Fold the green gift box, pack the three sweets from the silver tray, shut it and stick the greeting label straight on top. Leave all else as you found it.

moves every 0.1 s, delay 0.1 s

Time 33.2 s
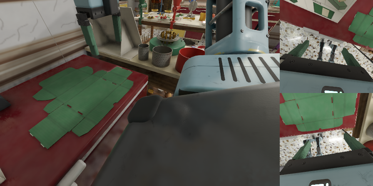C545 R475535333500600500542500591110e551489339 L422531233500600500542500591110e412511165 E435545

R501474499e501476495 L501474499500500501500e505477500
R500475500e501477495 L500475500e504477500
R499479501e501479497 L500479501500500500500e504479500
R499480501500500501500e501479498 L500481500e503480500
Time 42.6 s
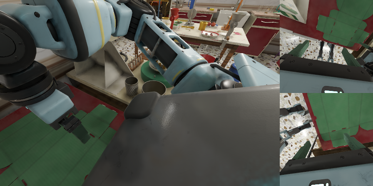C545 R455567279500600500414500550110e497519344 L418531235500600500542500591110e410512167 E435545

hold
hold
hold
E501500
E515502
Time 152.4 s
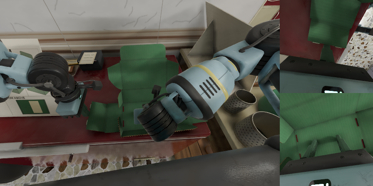C552 R509606301497585553600500506062e575534305 L448597294499600500510500400000e385515261 E492552

L508501502
L509501502500500496500
L510501502501500491500
L510502501502500487500
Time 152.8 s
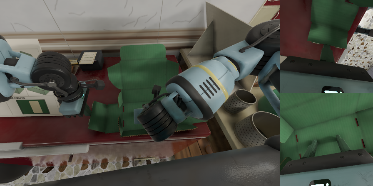C552 R509606301497585553600500506062e575534305 L450597294503600500510500400000e384516261 E492552

L510501501502500484500
L509500501501500483500
L506499501501500483500
L505499501502500483500
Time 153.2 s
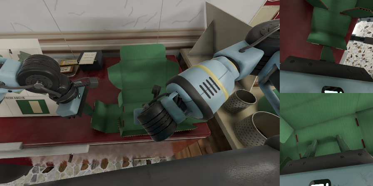C552 R509606301497585553600500506062e575534305 L454596294525597503510500401000e376523254 E492552

L504499501502500484500
L504499501503500484500
L504499501504500484500
L506497501504500484500e487514482
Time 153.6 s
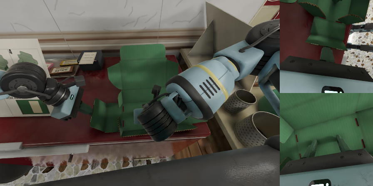C552 R509606301497585553600500506062e575534305 L455596294548588507510502401000e368531246 E492552

L509493502504499484500
L512488503505499485500
L515484502505499485500
L519483503506499486500
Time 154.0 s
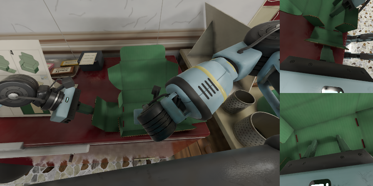C552 R509607301497585553600500506062e575534305 L460592295567574513512507401000e365536240 E492552

L522486503506499488500
L525489503505499489500
L526491503504499490500
L526495503504499492500
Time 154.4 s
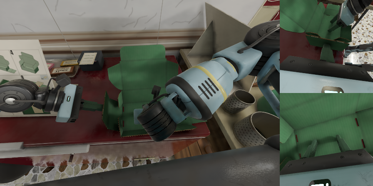C552 R509607301497585553600500506062e575534305 L469586296578559520516513402000e366539242 E492552

L526497504503499493500
L524501504502500494500e510499518
L520503503501500496500e512497518
L515504502500500498500e509497514
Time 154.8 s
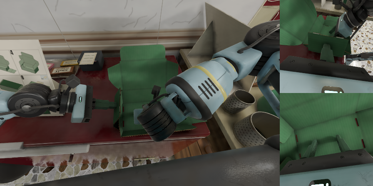C552 R509606301497585553600500506062e575534305 L480585297584550523518515403000e370538249 E492552

L510505502499500498500e507500510
L505505501
L501504501
hold
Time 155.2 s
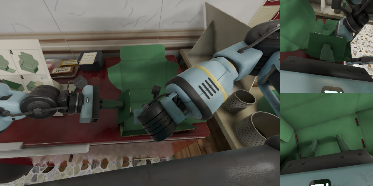C552 R509606301497585553600500506062e575534305 L484585297585547524519515403000e371537252 E492552

hold
L495501502
L491498502
L485494504
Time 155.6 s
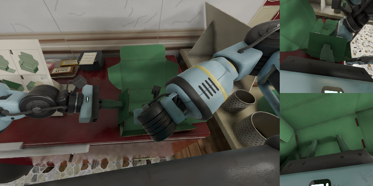C552 R509606301497585553600500506062e575534305 L482584297585547523519514403000e370538250 E492552

L480490506500500501500
L478484508
R501510501498500499489 L479479510
R501506501496499499500 L481476512
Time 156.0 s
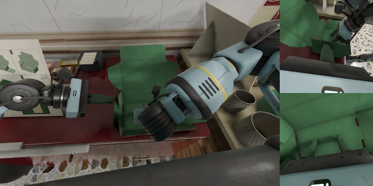C552 R509606301497585553600500506062e575534305 L474577300584548523519515403000e366540243 E492552

R503500500494498499473 L482475515501500500500
R508491499492498500500 L485475517503499499500
R511480498491497502481 L489477517504499499500
R516474497489497504500 L493481514504499499500
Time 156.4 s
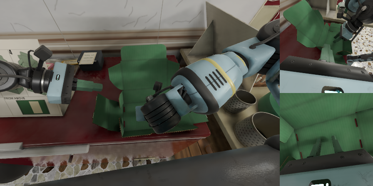C552 R511602300494590543600502509021e584531303 L467566306585547526519518404000e365538240 E492552

R519474496488497507485 L496487510
R523475497488498508500 L499494505501499500500
R526478496488498508495
R529483495488498508500
